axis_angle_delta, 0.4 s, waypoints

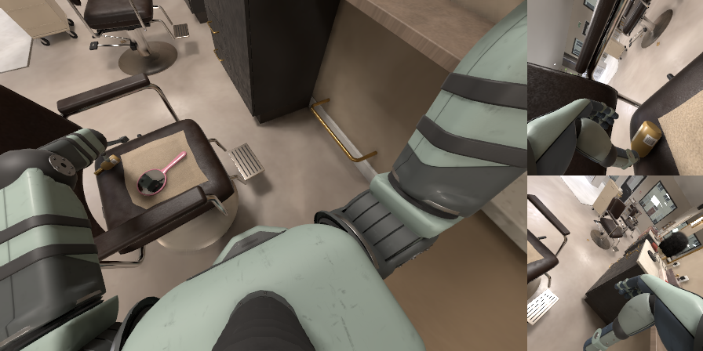R 500 -256 546, 0 0 -100, 100 0 0, 81, tips 13 -10 103, 18 89 104, 3 90 105, -11 90 102. L 703 378 80, 10 27 -96, -87 -45 -21, 56, tips 12 -5 105, 18 -74 105, 3 -74 105, -10 -74 102. Camera 110 -26 649, 39 -19 -90, -43 -90 0

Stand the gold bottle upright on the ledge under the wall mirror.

right position: 0.0 0.0 0.0; rotation: -0.17 -0.98 0.14 0.1
left position: -0.1 0.1 -0.9; rotation: -0.69 -0.13 -0.71 3.5; gripper: 5.6; thumb: 0.0 0.0 0.0; index: 0.0 0.0 0.0; middle: 0.0 0.0 0.0; ring: 0.0 0.0 0.0
